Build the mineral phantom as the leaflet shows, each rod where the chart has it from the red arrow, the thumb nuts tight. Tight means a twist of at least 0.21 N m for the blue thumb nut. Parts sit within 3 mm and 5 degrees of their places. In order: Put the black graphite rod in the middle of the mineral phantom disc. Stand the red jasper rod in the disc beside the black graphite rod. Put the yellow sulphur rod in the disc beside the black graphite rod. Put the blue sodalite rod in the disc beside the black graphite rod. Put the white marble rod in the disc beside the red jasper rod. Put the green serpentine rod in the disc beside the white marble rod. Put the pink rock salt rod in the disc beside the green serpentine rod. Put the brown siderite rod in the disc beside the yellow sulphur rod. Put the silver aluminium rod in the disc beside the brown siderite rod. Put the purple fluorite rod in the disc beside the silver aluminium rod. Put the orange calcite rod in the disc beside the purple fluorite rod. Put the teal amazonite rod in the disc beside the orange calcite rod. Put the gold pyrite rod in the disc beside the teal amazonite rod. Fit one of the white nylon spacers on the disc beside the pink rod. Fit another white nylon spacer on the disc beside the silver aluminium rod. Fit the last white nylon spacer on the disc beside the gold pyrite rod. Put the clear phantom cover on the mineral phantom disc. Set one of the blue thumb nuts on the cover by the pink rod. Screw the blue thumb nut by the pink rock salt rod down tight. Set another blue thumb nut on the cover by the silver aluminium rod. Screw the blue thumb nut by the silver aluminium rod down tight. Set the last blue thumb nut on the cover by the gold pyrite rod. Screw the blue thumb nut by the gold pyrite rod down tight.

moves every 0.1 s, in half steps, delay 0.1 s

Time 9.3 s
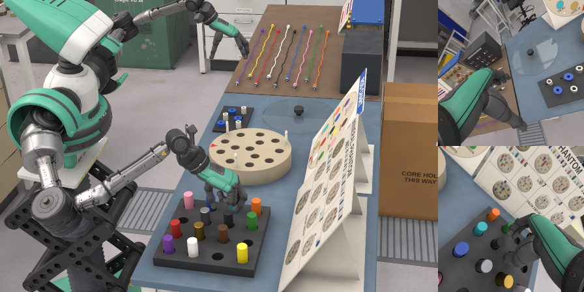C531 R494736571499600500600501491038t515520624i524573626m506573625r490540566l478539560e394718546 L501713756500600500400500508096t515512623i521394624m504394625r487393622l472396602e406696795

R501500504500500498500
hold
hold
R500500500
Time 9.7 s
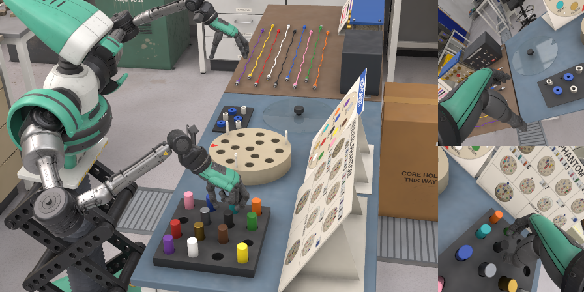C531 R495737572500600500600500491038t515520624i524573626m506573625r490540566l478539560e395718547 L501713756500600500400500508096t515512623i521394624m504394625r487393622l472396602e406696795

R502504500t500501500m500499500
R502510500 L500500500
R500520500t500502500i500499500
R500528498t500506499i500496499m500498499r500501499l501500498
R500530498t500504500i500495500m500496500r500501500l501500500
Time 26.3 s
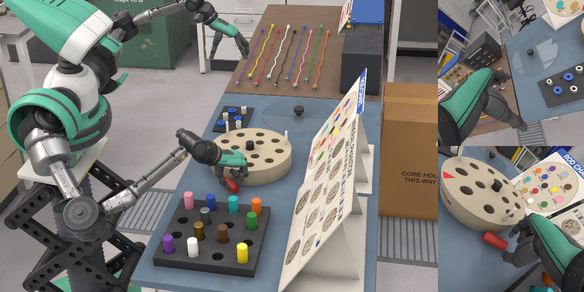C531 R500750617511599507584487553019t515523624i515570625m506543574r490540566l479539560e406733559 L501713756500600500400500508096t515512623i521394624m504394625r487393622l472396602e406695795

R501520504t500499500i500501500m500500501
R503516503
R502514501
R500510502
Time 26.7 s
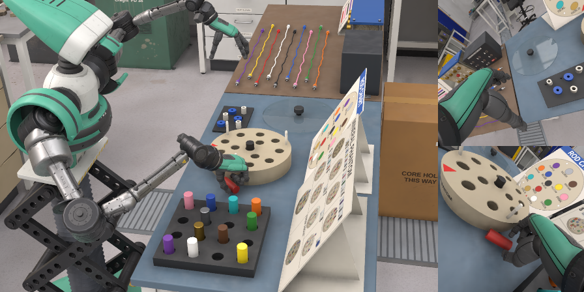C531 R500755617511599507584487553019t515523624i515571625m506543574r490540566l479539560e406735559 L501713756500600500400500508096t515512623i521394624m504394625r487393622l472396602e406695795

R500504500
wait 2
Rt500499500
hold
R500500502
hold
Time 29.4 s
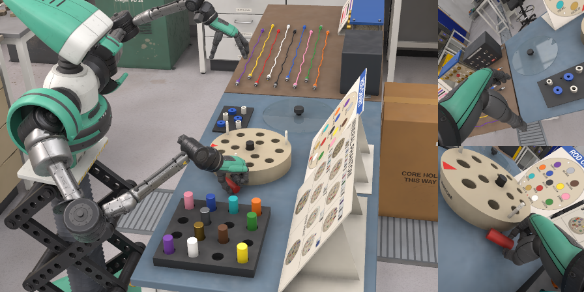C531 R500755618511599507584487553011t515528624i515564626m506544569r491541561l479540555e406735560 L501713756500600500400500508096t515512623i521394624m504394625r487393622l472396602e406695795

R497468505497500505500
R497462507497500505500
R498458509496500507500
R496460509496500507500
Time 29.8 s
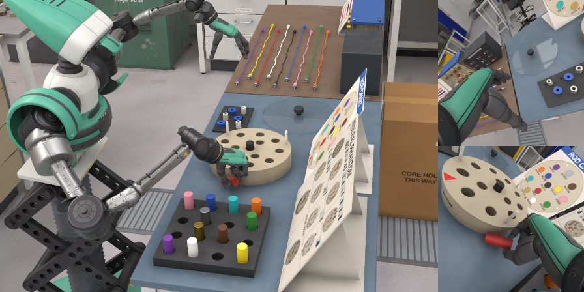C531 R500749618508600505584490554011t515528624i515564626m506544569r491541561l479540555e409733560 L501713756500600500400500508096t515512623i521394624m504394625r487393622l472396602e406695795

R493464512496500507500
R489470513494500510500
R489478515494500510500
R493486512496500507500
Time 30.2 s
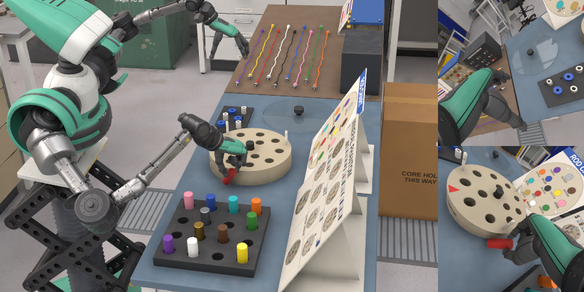C531 R498743621502600501584497554011t515528624i515564626m506544569r491541561l479540555e414730562 L501713756500600500400500508096t515512623i521394624m504394625r487393622l472396602e406695795

R496494507497500505500
hold
hold
hold
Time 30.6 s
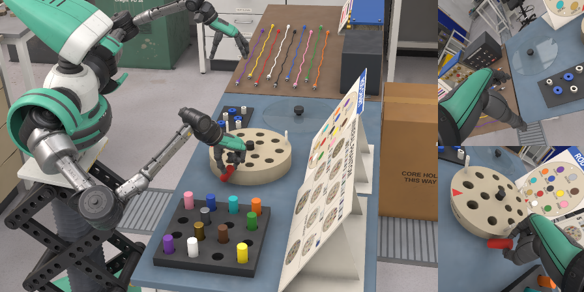C531 R497742622499600500584501554011t515528624i515564626m506544569r491541561l479540555e416728563 L501713756500600500400500508096t515512623i521394624m504394625r487393622l472396602e406695795

R500484500t502509498i502491497m500500499r499501499l500500499
R500466500t502512497i502488496m500500497r499501498l500501498
R502434500r500500497
R503412503t501513497m500500497r500501497l500501498e530456505
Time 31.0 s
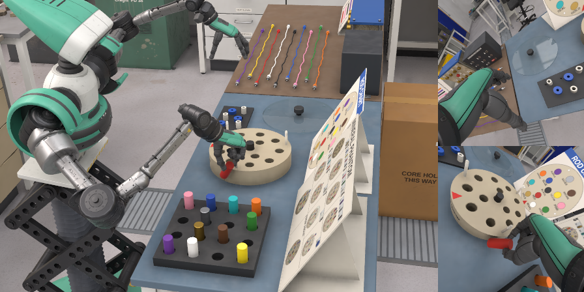C531 R497737622499600500584501554010t515528624i516563625m506544567r490541560l478541554e417727563 L501713756500600500400500508096t515512623i521394624m504394625r487393622l472396602e406695795

R503402514498502499500m500501497l500501498
R502412526495502497500r500501498l500501498
R503442547486506491500
R505472565476508485500m500501499r500501498
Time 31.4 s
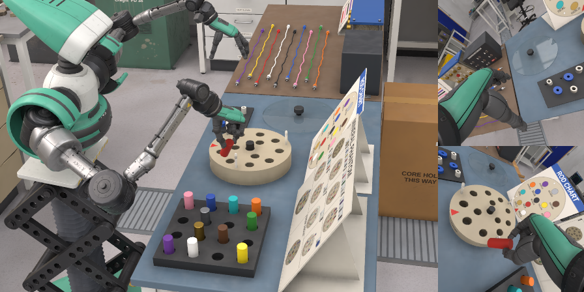C531 R498720625501600498585500553010t515528624i515563625m506545564r490542557l478542552e424719565 L501713756500600500400500508096t515512623i521394624m504394625r487393622l472396602e406695795

R507494581471510482500
R508500586471510480500
R506502589471512480500
R506500587471510480500
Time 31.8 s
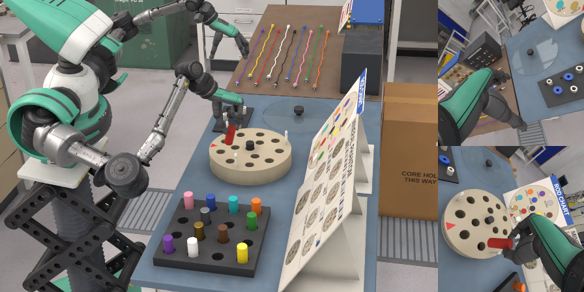C531 R500718640512597478588500547011t515528624i515563625m507545563r490543556l478542551e433713575 L501713756500600500400500508096t515512623i521394624m504394625r487393622l472396602e406695795

R506500579471510482500
R508502570472510484500e534456564
R507512556478508487500e524456548
R506524544488504491500e514474534
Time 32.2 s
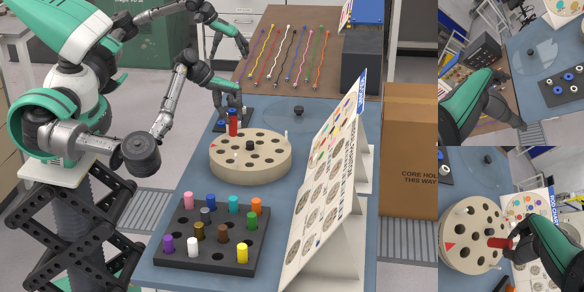C531 R502719655520588458592498540011t515528624i515563625m507545563r490543556l478542551e441707589 L501713756500600500400500508096t515512623i521394624m504394625r487393622l472396602e406695795

R502542526495502495500
R501552514
R501548504
R500534500
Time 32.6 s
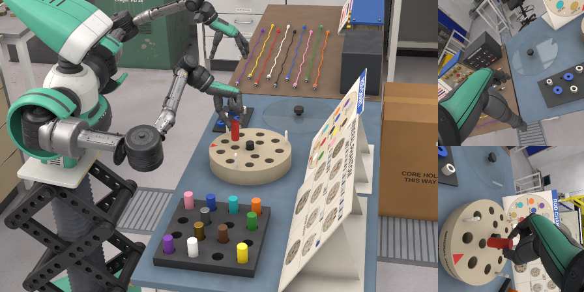C531 R503727659523586454592497539011t515528624i515563625m507545563r490543556l478542551e443705593 L501713756500600500400500508096t515512623i521394624m504394625r487393622l472396602e406695795

R500516500
hold
hold
hold
R500502498
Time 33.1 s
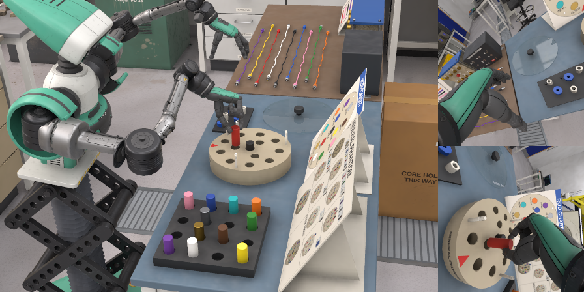C531 R503730660523586454592496539011t515528624i515563625m507545563r490543556l478542551e443708593 L501713756500600500400500508096t515512623i521394624m504394625r487393622l472396602e406695795

R499506496497500503500
R499510494
R499510496497500503500
R500510498
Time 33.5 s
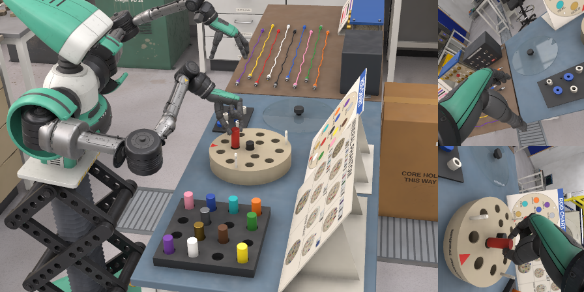C531 R503732659522586453592498539011t515528624i515563625m507545563r490543556l478542551e443708593 L501713756500600500400500508096t515512623i521394624m504394625r487393622l472396602e406695795

R500510500498500500500
R498510500
R498508500
hold
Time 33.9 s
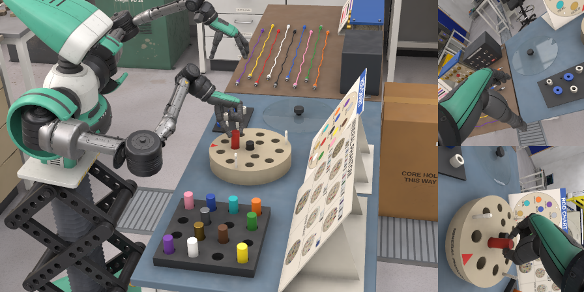C531 R503734659521585452592499539011t515528624i515563625m507545563r490543556l478542551e443709593 L501713756500600500400500508096t515512623i521394624m504394625r487393622l472396602e406695795

R500500498
hold
hold
R500508502
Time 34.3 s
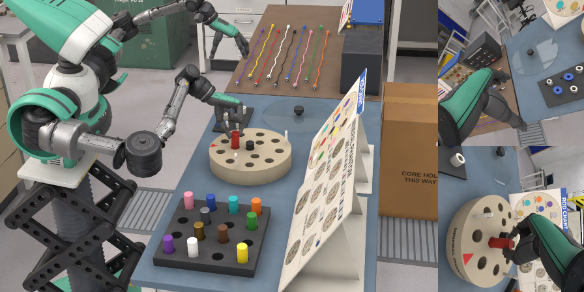C531 R503734658521585452592499539011t515528624i515563625m507545563r490543556l478542551e442709593 L501713756500600500400500508096t515512623i521394624m504394625r487393622l472396602e406695795

R500520502
R500530502
R500530500t501509498i501492498
R500528500t500503499i500497499
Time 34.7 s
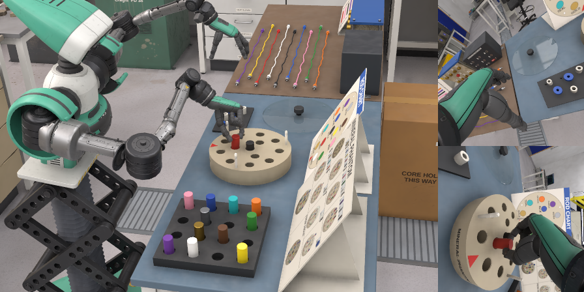C531 R503738659521585452592499539011t515528624i515563625m507545563r490543556l478542551e442711593 L501713756500600500400500508096t515512623i521394624m504394625r487393622l472396602e406695795

R502524500t500499500i500501500
R502516500t500499500i500502500
Rt500499500i500503500
Rt500499500i500503500
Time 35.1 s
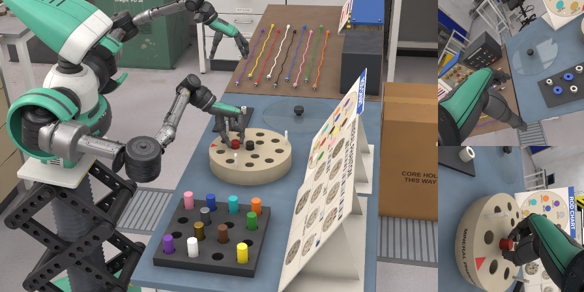C531 R503742659521585452592499539014t515526625i515564625m507545563r490543556l478542551e442713593 L501713756500600500400500508096t515512623i521394624m504394625r487393622l472396602e406695795

Rt500497500i500504500
Rt501497500
hold
Rt500499500i500501500m500499502r500499501l500499501
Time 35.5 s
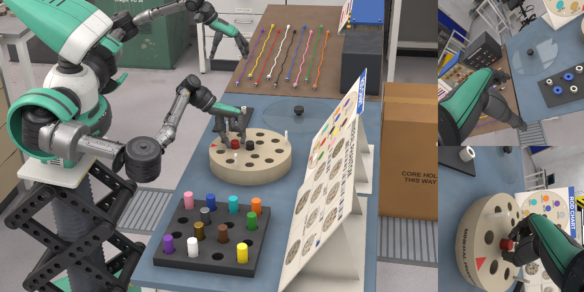C531 R503743659521585452592499539019t515523625i515568625m507545563r490543556l478542551e442713593 L501713756500600500400500508096t515512623i521394624m504394625r487393622l472396602e406695795

Rt500498500i500504500m500499505r500499502l500500503
R500498500500498500500m500500506r500498506l500499504
Rm500500506r500499504l501497504
R500498500500500500500m500500506l501498505
Ri500501500m500499505r500498503l501499503
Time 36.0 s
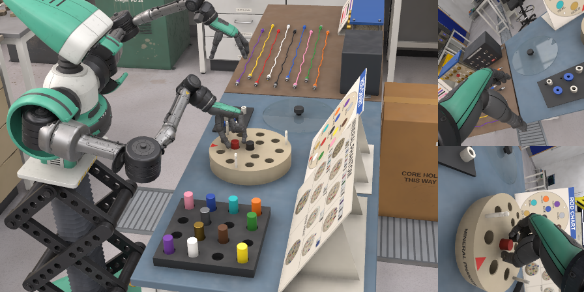C531 R503742659522585452592499540022t515521625i515572625m507545569r490541560l478540555e441713592 L501713756500600500400500508096t515512623i521394624m504394625r487393622l472396602e406695795

Rr500498503
R500490500r500499503l500500502
R498474500e504482501
R498454500r500501501
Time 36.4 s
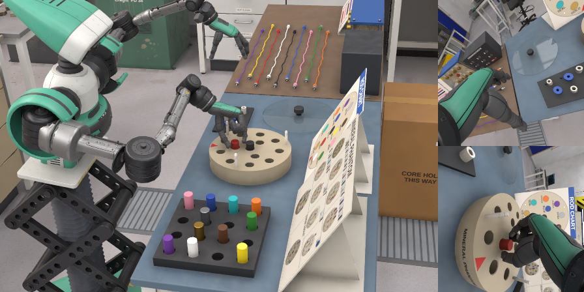C531 R503742659521585452592499539023t515521625i515573625m507544574r490539564l479539558e442713593 L501713756500600500400500508096t515512623i521394624m504394625r487393622l472396602e406695795

R498436500r500501501
R498434500r500501501
R500448500r500500501
R500472498
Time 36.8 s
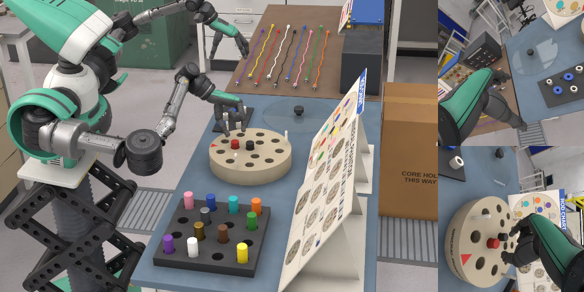C531 R503731659521585452592499539023t515521625i515573625m507544574r490540565l478539560e443708593 L501713756500600500400500508096t515512623i521394624m504394625r487393622l472396602e406695795

R500488498
hold
hold
hold
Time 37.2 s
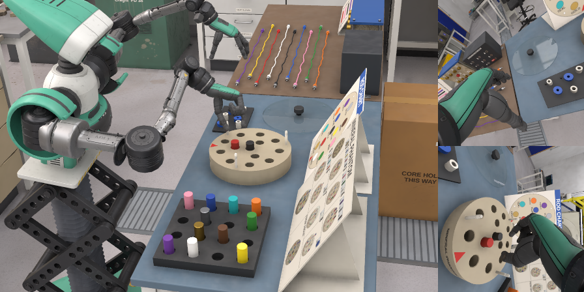C531 R503727659521585452592499539023t515521625i515573625m507544574r490540566l478539560e443706594 L501713756500600500400500508096t515512623i521394624m504394625r487393622l472396602e406695795

Rt500499500i500502501m500500501
Rt499492501i501510502m499501512
Rt499481501i504521501m498509532
Rt500474499i506523499m499538547
Rt501477498i506520498m500559538
Rt501483497i505511498m502545520
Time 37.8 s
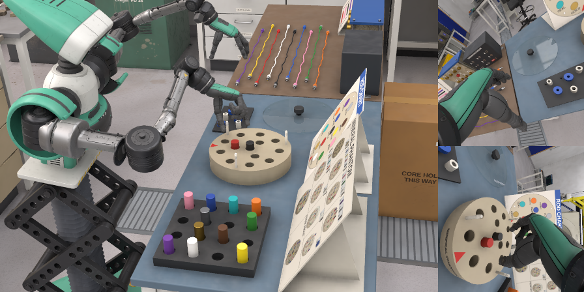C531 R503727659521585452592499539053t514504626i519592627m505553607r490540566l478539560e443706594 L501713756500600500400500508096t515512623i521394624m504394625r487393622l472396602e406695795

Ri503507498m502527502
Rt500496499m501512499
hold
hold
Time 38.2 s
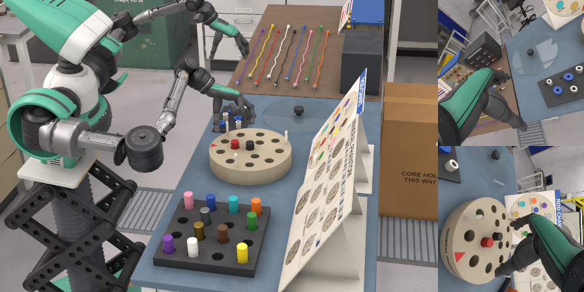C531 R503727659521585452592499539096t515488623i523601626m506602625r490540566l478539560e443706594 L501713756500600500400500508096t515512623i521394624m504394625r487393622l472396602e406695795

hold
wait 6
R500498484502504500500t500501500i500504499m500499500
R502496463504506501500t500504501i500501499m500497500
R502496430509510502500m500496500
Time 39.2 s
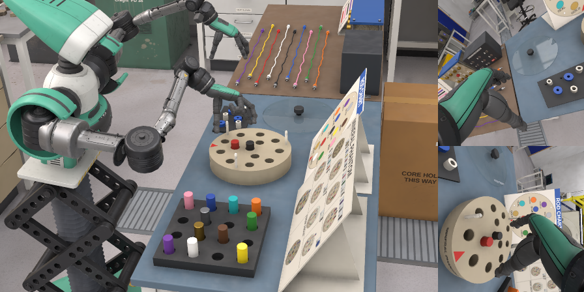C531 R503727657521585452592499538096t515488623i523603625m507606625r490540566l478539560e443706593 L501713757500600500400500508096t515512623i521394624m504394625r487393622l472396602e406695795

R502496405513514501500t500506501i500499500e468508425
R500496387515516501500i501499499m500495500e459510413
R501494381517518502500t500506501i501501499m500495500e451510415
R500496379515518503500m500495500e446514418
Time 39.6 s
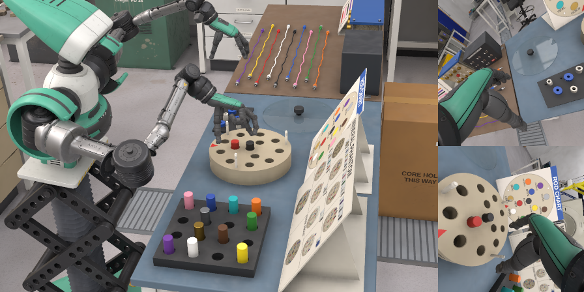C531 R503727638516590459596496529089t516495624i523596627m506601625r490540566l478539560e437708580 L501713756500600500400500508096t515512623i521394624m504394625r487393622l472396602e406695795

R498494379515518503500t499506500i500501498m500494500e441508423
R496500380515516503500i500497498m500495500e438510428
R498498377515518503500i500506498m500495500e435506435
R498498379515518503500t500504500i500509499m500495500e435504441
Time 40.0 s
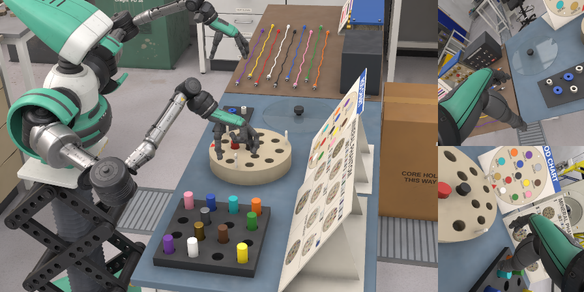C531 R502726614510594467598495517078t515501624i523594626m506594625r490540566l478539560e426710564 L501713756500600500400500508096t515512623i521394624m504394625r487393622l472396602e406696795

R501496381515518503500t500505500i500499500m500497500e439500451
R503498380515516503500t501514501i500488501m500494500r500501498l501500498e440500456
R503500380517518502500t500504500i500495500m500496500r500500501l501500500e444498464
R503498380517518502500t500503500i500496499m500495500r500500501e450496469
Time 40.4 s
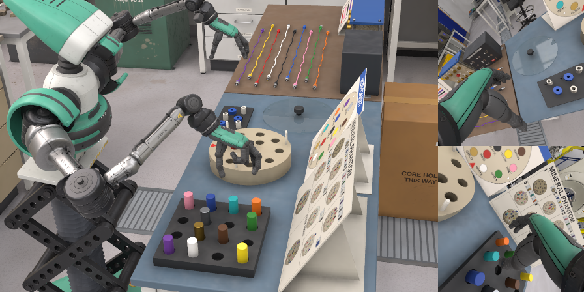C531 R503726591505597477600496505066t515509625i524592626m506588625r490540565l479539559e413710554 L501713756500600500400500508096t515512623i521394624m504394625r487393622l472396602e406695795

R501498381515518501500t500501499i500493499m500495500l500500501e455494474
R501498381515518501500i500490499m500495500e460494479
R501498381515516501500t500503500i500488500m500495500e467492483
R503500380515516503500t500504500i500494500m500495500e474492487
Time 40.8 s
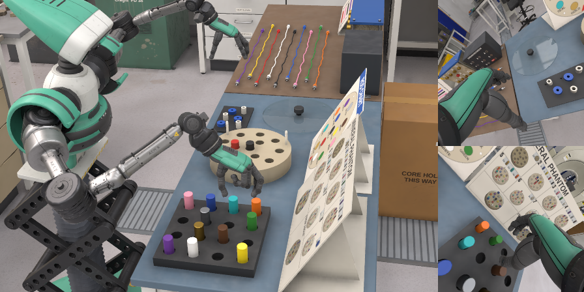C531 R503726567502599487600497492057t515511624i524585625m506582625r490540566l479539560e404710548 L501713756500600500400500508096t515512623i521394624m504394625r487393622l472396602e406696795

R502502385515518503500t500504500i500495500m500495500
R501504401515518501500t500504500i500495500m500495500
R500514422513516501500t500504500m500495500
R498534441508510500500t500504500i500495500m500496500
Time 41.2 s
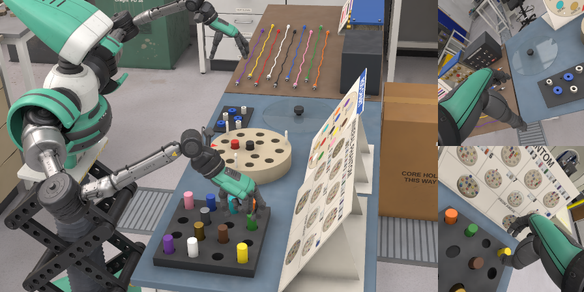C531 R503727546499600498598500480046t515516624i524577625m506576625r490540566l479539560e400708547 L501713756500600500400500508096t515512623i521394624m504394625r487393622l472396602e406696795

R499550453t500504500
R497550470t500503500m500498500
R497536486t500509499i500496500m500495499r500500498l500500498
R498518499t500501500i500499500m500499500r499500500l500500499
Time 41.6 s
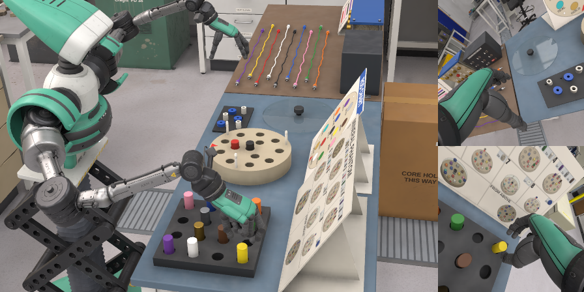C531 R503736538499600501597501478038t515520624i524573625m506573625r490540566l479539560e398710546 L501713756500600500400500508096t515512623i521394624m504394625r487393622l472396602e406696795

Rm500501500l500500501
Ri500502500r500500501l500500501
Ri500501500
hold
R500504500
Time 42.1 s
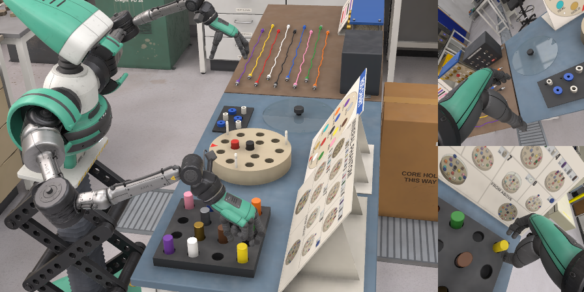C531 R503737538499600500597501478037t515521624i524573625m506573625r490540566l479539560e398711546 L501713756500600500400500508096t515512623i521394624m504394625r487393622l472396602e406696795

R500510500
R498520500t500502500
R498530500t500507499i500497500m500498500r500500499l500500499
R498530500t500505500i500496500m500496500r499500500l501500500
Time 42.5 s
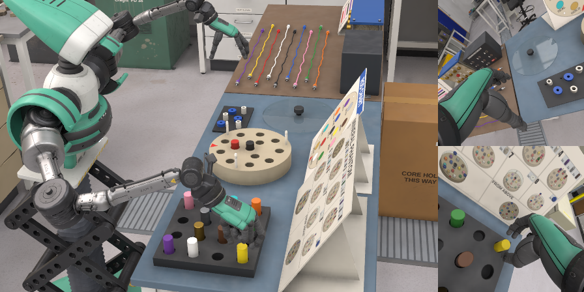C531 R502740538499600500597501478036t515522624i524573625m506573625r490540566l479539560e397712546 L501713756500600500400500508096t515512623i521394624m504394625r487393622l472396602e406696795

R500524500t500509500i500490500m500490500
R500514500t500502500i500498500m500498500
Rt501514496i499493498m500494498r500501498l500500498
Rt500498500i500497500m500497500r501500500l500500501
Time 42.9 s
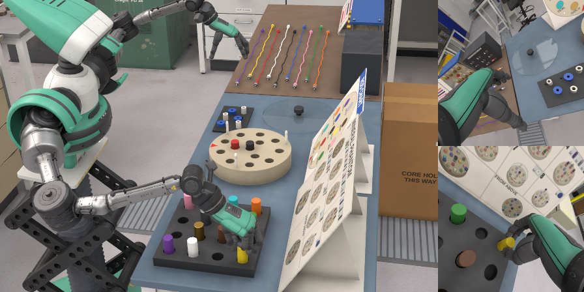C531 R503744538499600500597501478023t515529624i524566625m506566625r490540566l479539559e396713546 L501713756500600500400500508096t515512623i521394624m504394625r487393622l472396602e406696795

Ri500499501
Rt500505499i500497499m500497499r501500500l501500500
R498498500t502520494i499493497m500495497r500500497l500500497
R500484500t501516495i499495497l501500497
